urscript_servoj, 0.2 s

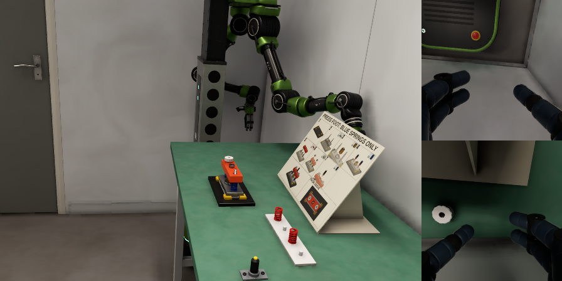R joints 69 30 78 -10 -73 -166, 285 -797 876, -4 6 -100, -12 99 6, 40, tips 0 -29 145, 12 28 146, -12 29 147. L joints -22 -42 124 -35 -96 -68, 183 240 723, 0 -5 -100, 1 100 -5, 50, tips 0 34 145, 12 -33 147, -12 -33 147. Torso joints 598. Base. Camera -463 -2042 1366, 17 94 -30, 99 -16 7
servoj([1.1965, 0.5188, 1.3689, -0.1777, -1.2727, -2.9032]) # right
rq_move(173) # right
set_thumb([0.000, -0.029, 0.145]) # right
set_index([0.012, 0.028, 0.146]) # right
set_middle([-0.012, 0.029, 0.147]) # right
servoj([-0.3778, -0.7365, 2.1586, -0.6033, -1.6681, -1.1839]) # left
rq_move(155) # left
set_thumb([0.000, 0.034, 0.145]) # left
set_index([0.012, -0.033, 0.147]) # left
set_middle([-0.012, -0.033, 0.147]) # left
set_torso([0.598])
set_base([0.000, 0.000, 0.0000])

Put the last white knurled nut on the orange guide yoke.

servoj([1.2234, 0.6435, 1.1520, -0.1682, -1.1695, -2.9117]) # right
set_middle([-0.012, -0.032, 0.147]) # left
